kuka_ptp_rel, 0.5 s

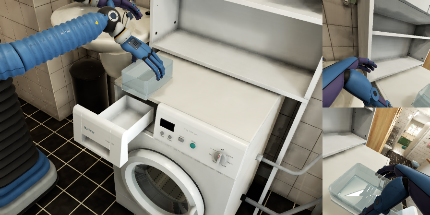R joints 89 -2 -84 78 47 -72 91, 774 364 248, 2 34 -94, 100 -1 2, 116, tips 15 -24 140, 23 109 143, 6 110 142, -11 110 138. L joints 2 73 10 144 18 -99 133, 562 511 329, 78 -1 -63, -11 -99 -13, 116, tips 15 27 139, 23 -111 142, 6 -111 142, -11 -111 137. Torso joints 298. Camera 1348 -430 844, -41 66 -63, 82 56 5

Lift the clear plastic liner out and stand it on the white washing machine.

R: PTP_REL {A1 0.79, A2 -9.40, A3 -1.64, A4 -13.35, A5 1.19, A6 3.91, A7 -1.86}
R: GRIP(103.6)
R: SET_thumb({thumb_x 1.6, thumb_y -1.1, thumb_z 0.0})
R: SET_index({index_x 0.1, index_y -0.9, index_z 0.6})
L: PTP_REL {A1 0.28, A2 0.10, A3 -0.40, A4 0.05, A5 -0.05, A6 -0.11, A7 0.14}
